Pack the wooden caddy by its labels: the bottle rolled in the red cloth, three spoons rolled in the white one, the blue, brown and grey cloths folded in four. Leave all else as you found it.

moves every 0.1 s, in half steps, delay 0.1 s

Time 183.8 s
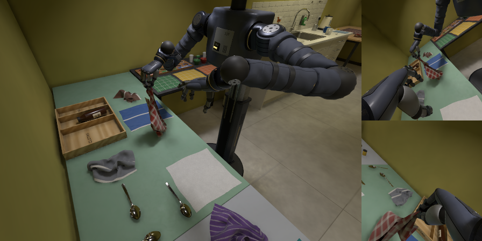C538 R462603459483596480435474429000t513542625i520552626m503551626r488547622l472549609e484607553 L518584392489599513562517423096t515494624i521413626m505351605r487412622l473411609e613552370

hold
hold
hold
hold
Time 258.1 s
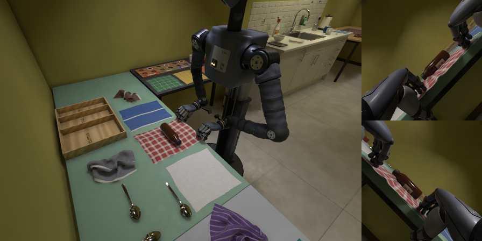C538 R504678488438567460456428447043t513498624i521557626m504556626r487556621l472570609e534631594 L532678448438567460566573518043t512502625i521443626m504444625r488444622l472430610e616632407

R513502509 L511500506
R513502509 L511502506
R513502509 L508502506
R511502508 L506500505
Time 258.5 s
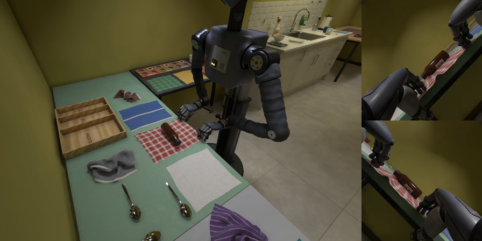C538 R507678490438567460456428447044t513498624i522558627m504556626r487556621l472570609e535631595 L534678449438567460567573518044t512502625i521442626m504444625r488444622l472430610e617632408

R510502507 L505502503
R507504504 L505502503
R505504503
hold
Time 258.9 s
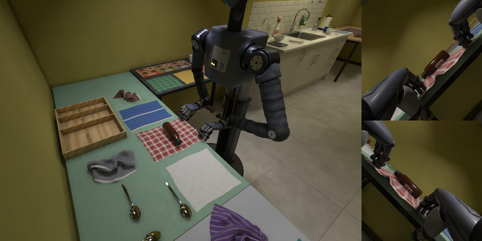C538 R509679491438567460456427447044t513498624i522559627m504556626r487556621l472570609e536630595 L535678450438567460566573518044t512502625i521442626m504444625r488444622l472430610e617632408

Ri499495498m500499499
Ri499496498
hold
Ri500498500
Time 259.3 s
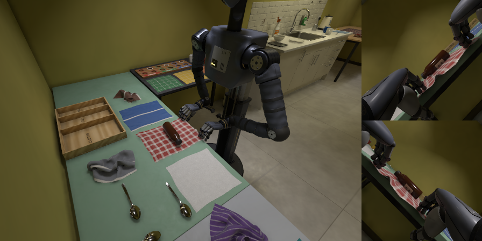C538 R510679491438567460456428447044t513498624i521557626m504556625r487556621l472570609e536630596 L535678450438567460566573518044t512502625i521442626m504444625r488444622l472430610e617632408

Ri500498500
Lt502490500
Lt502482501
Lt501485501
Lt501486500
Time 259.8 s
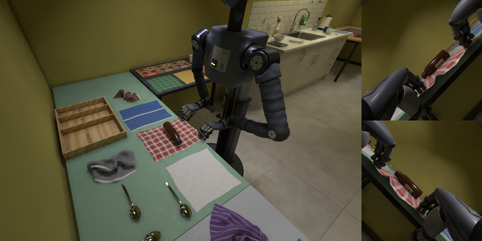C538 R510679491438567460456428447044t513498624i521557626m504556625r487556621l472570609e536630596 L535679450438567460566573518029t514487626i521442626m504444625r488444622l472430610e617632408

Lt501488500
Lt501488500
Lt501490500
Lt502489499
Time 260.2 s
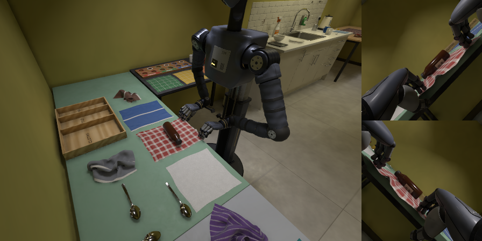C538 R510679491438567460456428447044t513498624i521558626m504556625r487556621l472570609e536630596 L535678450438567460566573518016t515474626i521442626m504444625r488444622l472430610e617632408

Lt502489499
Lt502489498
Lt502490498
Lt501494499
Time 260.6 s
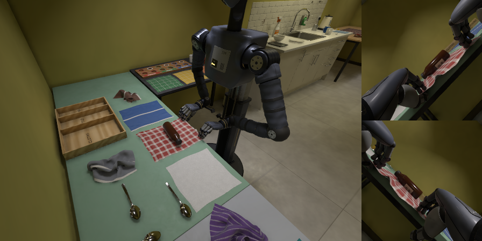C538 R510679491438567460456428447044t513498624i521558626m504556625r487556621l472570609e536630596 L535678450438567460566573518001t518459624i521442626m504444625r488444622l472430610e617632408

hold
Rt501508500
Rt503521501
Rt501518502
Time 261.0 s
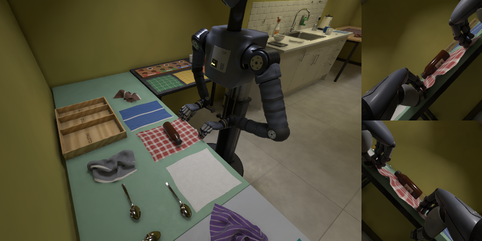C538 R510679491438567460456428447031t515511625i521557626m504556625r487556621l472570609e536630596 L535678450438567460566573518000t518458624i521442626m504444625r488444622l472430610e617632408

Rt500513501
Rt501512501
Rt502514500
Rt502514499
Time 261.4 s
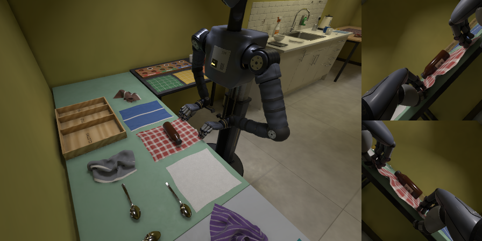C538 R510679491438567460456428447017t515525626i521558626m504556625r487556621l472570609e536630596 L535678450438567460566573518000t518458624i521442626m504444625r488444622l472430610e617632408

Rt502515498
Rt502513498
hold
hold
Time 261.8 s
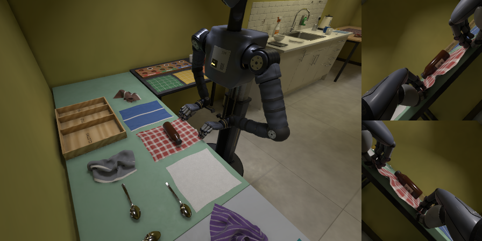C538 R510679491438567460456428447000t518542624i521558626m504556625r487556621l472570609e536630596 L535678450438567460566573518000t518458624i521442626m504444625r488444622l472430610e617632408

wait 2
Rt497501501i500492499m500495500r500495500l500495500 Lt497498501i500509499m500505500r500506500l500506500
hold
Rt497503501i500496499m500494500r500495500l501495500 Lt498496500i500505498m500505500r500506500l501506500
Rt499505500i500498499m500498499r500495500l501495500 L498504499500500500500t499494499m500506499r500505499l501507500
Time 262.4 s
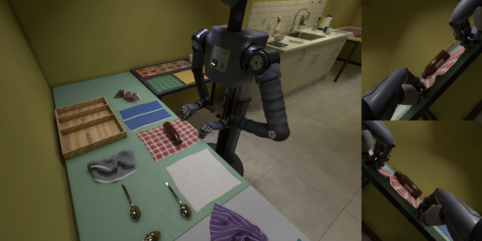C538 R510678491437567460456427447000t515541625i521555627m504555627r487552622l472565609e536630596 L535678450437567460566573518000t516459626i521444627m504447626r488450622l472436610e617632408

Ri500496499m500497499r500495500l500494500 Lt499495499i500508498m500502499l500509500
R496504500500500500500t501510496i499489497m500493497l500487500 Lt500489496i500512496m500504498l500513499
Rt501511496l500487500
hold
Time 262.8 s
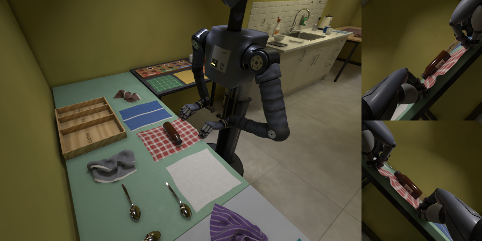C538 R510678491437567460456427447000t515543625i521554627m504554626r487547622l471555609e536630596 L535678450437566459566573518000t515458625i522445627m504448626r487453621l472447609e617632408

Rm501493498
Ri500491497
hold
hold
R498502499 L502502501
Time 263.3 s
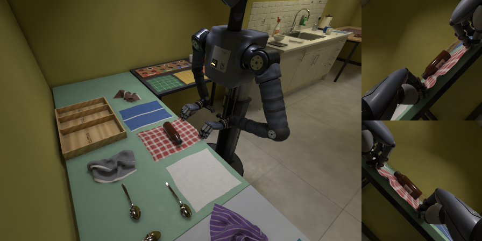C538 R509678491437566460456427448000t515542625i522552626m504553627r487547622l472549609e536630596 L535678450437566459566573518000t515457625i523445627m504449626r487453621l472451609e617632408

R498500499 L502500501
R498496499 L500496500
R499494502 L498494499t501490496i498511496
Ri498491497 Lt501488496m501504498
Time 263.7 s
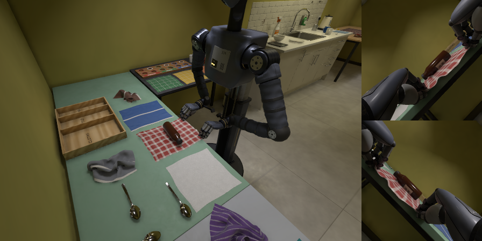C538 R509677491438567460456427447000t515542625i522552626m504551626r487547622l472549609e536630596 L535677450437567460566573518000t515458625i523447627m504449626r487453621l472451609e618632408

R498498499t501513496 L500498500t501487496i498512496
Rt501511496m500496498 Lt501486495
Lt501485494i498513495
R500500500 Lt502483494m500505498
Lt502482493i497513495
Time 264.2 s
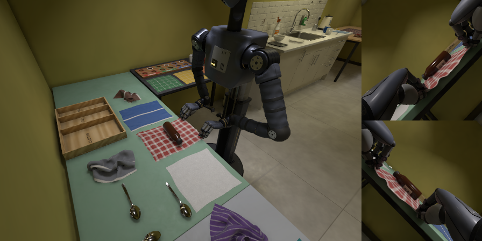C538 R509677491437567460456427447000t515542625i521551626m504550626r487547622l472549609e536630596 L535677450437567460566573518000t515457625i523447627m504449626r487453621l472451609e618632408

Lt502481493i497514495
Li497515494m501505497
hold
hold
Lt503480492
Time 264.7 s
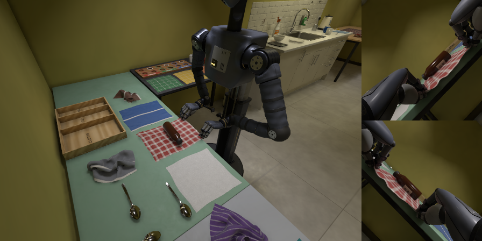C538 R509677491437567460456427447000t515542625i522552626m504551626r487547622l472549609e536630596 L535677450437567460566573518000t514458625i521448626m504450625r487453621l472451609e618632408

hold
hold
hold
hold
Rt501513496
hold
Ri499491497
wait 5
R498492499504500497500 L499492497502502496500
R496482498508498493500 L497482496505502491500
R496470495510496489500 L493472496506502485500
R492464494512496486500 L489464494507504483500
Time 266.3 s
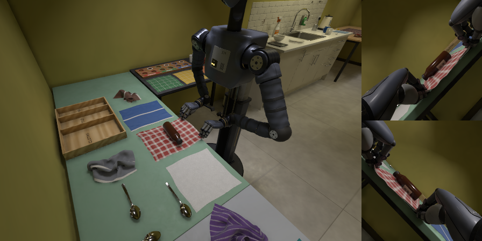C538 R509675491440571462454431444000t515542625i522552626m504551626r487547622l472549609e536628598 L535674450440571462570569519000t514458625i521448626m504450625r487453621l472451609e619630405

R489462492515496485500 L488462494507506481500
R487464491515498485500 L486464493510504480500
R483466489514500482500 L483468489512502481500
R480466487513500480500 L482468486512500481500
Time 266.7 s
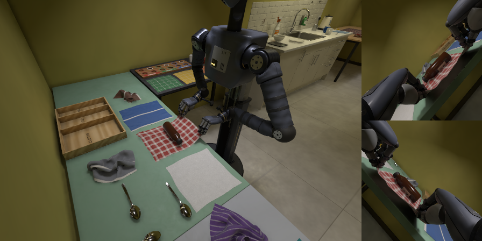C538 R507667489450581469448443436000t515542625i522552626m504551626r487547622l472549609e536627599 L532667448450581469580557521000t514458625i521448626m504450625r487453621l472451609e618626400

R476468485513500480500 L478470486513500480500e476490476
R474472484513500480500 L474472484513500480500
R475476483512498481500 L474474484512500481500
R479480484508498484500 L476478485510500485500
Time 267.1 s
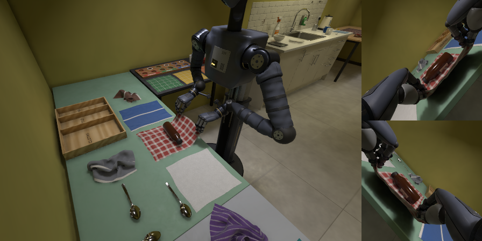C538 R501660486465591478440460431000t515542625i522552626m504551626r487547622l472549609e530631594 L527660445465591478588540526000t514458625i521448626m504450625r487453621l472451609e613624395

R483486489506500488500 L481484488506500488500
R489490492506500492500 L489490492505500491500
R493494496 L495494497
R498498499
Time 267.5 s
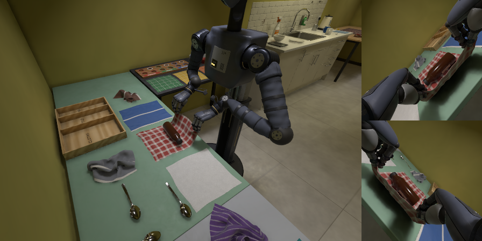C538 R499658484471594482438467429000t515542625i522552626m504551626r487547622l472549609e526634590 L524658443471594482590533527000t514458625i521448626m504450625r487453621l472451609e610623394

L500500500
hold
hold
hold
hold
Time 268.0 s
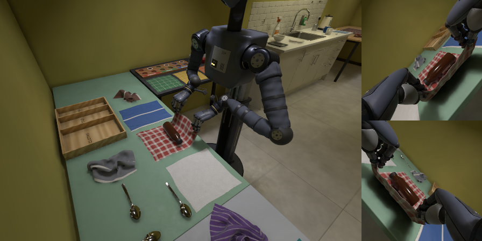C538 R499658484471594482438467429000t515542625i522552626m504551626r487547622l472549609e526634590 L524658443471594482590533527000t514458625i521448626m505450625r487453621l472451609e610623394

L500500500
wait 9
R491494495503502495500 L492494494503500495500
R480488490506502489500 L481488488507500490500
R471482482509500482500 L471482482510500485500
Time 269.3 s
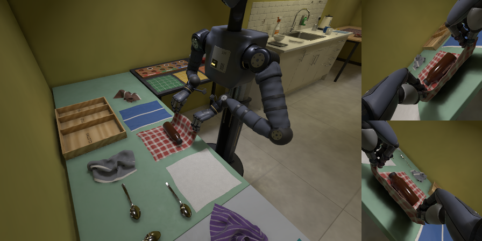C538 R496656483476596485436473429000t515542625i522552626m504551626r487547622l472549609e524635587 L522656442476596485592528528000t514458625i521448626m505450625r487453621l472451609e608622392

R465480477513500480500 L464480479513500480500
R461482475514500478500t501514496m500496498e442518434 L461482475514500478500
R461486475514500478500t501513496e440512433 L461486475514500478500
R463488476514500478500t502515495i499490496m500495497 L461490475514500478500
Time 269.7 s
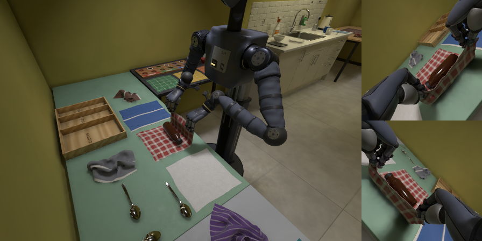C538 R489653478490599494433489427000t515543625i522552626m504551626r487547622l472549609e512639574 L515653437490599494595512530000t514458625i521448626m505449626r487453621l472451609e598619388

R463494476514500478500t501513496m500495498 L461494475514500478500e453478482
R459500474514500478500t501514496 L461498475515500476500
R458504473515500476500t501512496 L459504474515500476500
R458508473515500476500m501496498 L458508473517500477500
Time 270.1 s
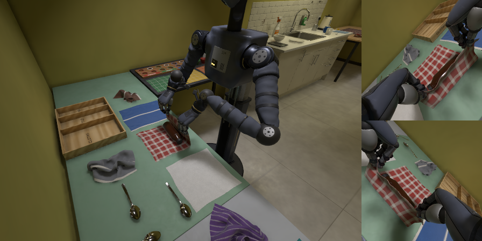C538 R481653473508600505433509427000t515544625i523553626m503550626r487547622l472549609e502640560 L507653432508600505595491530000t514458625i521448626m504449626r487453621l472451609e588615385

R459512474515500476500 L459512474517500477500
R461516475517500477500i498489496 L463516476515500476500
R465518477516500479500 L466520478515500476500
R468524479514502478500t501513496 L465526480514500478500
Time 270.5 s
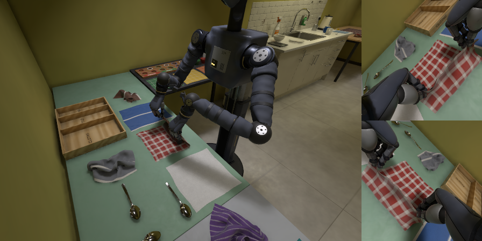C538 R472657467528594518437532429000t515544625i523553626m504550626r487547622l472549609e495637547 L498657426528594518591468527000t514458625i521448626m504449626r487453621l472451609e579614386

R469532482514502478500t501512496 L469532482514500478500
R476538485514500478500t501513496 L478536486516500479500
R485540490513500480500t501515494i497487495m501495497 L485540490513500480500
R493538496510500485500t501517494 L492540494510500485500
